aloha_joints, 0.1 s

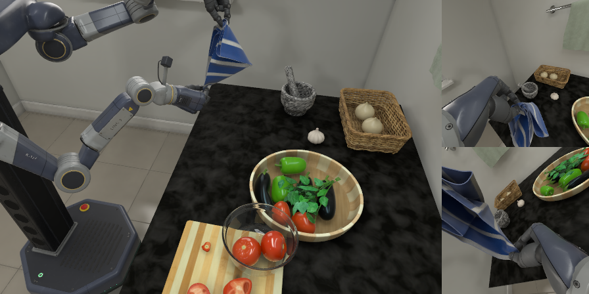R joints -26 47 -18 78 10 -58 100, 572 229 168, 15 94 -29, 92 -24 -31, 0, tips 15 39 125, 17 51 126, 6 44 67, -9 40 58, -21 40 53. L joints 31 107 -54 70 44 -106 85, 629 253 388, 42 -12 -90, -53 -84 -14, 0, tips 10 -39 123, 17 -53 125, 7 -45 63, -10 -43 56, -22 -41 51. Torso joints 521. Camera 806 -631 734, -15 72 -68, 98 21 1
[0.544, 1.869, -0.946, 1.224, 0.772, -1.853, 1.492, 0.00, 0.010, -0.039, 0.123, 0.017, -0.053, 0.125, 0.007, -0.045, 0.063, -0.010, -0.043, 0.056, -0.022, -0.041, 0.051, -0.453, 0.822, -0.321, 1.365, 0.180, -1.008, 1.741, 0.00, 0.015, 0.039, 0.125, 0.017, 0.051, 0.126, 0.006, 0.044, 0.067, -0.009, 0.040, 0.058, -0.021, 0.040, 0.053, 0.521]

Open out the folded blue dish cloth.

[0.574, 1.847, -0.924, 1.248, 0.786, -1.830, 1.465, 0.00, 0.017, -0.054, 0.118, 0.020, -0.039, 0.118, 0.007, -0.045, 0.063, -0.010, -0.042, 0.056, -0.021, -0.041, 0.051, -0.422, 0.825, -0.324, 1.409, 0.200, -1.063, 1.694, 0.00, 0.017, 0.059, 0.117, 0.021, 0.033, 0.118, 0.006, 0.044, 0.064, -0.010, 0.041, 0.057, -0.021, 0.041, 0.051, 0.521]
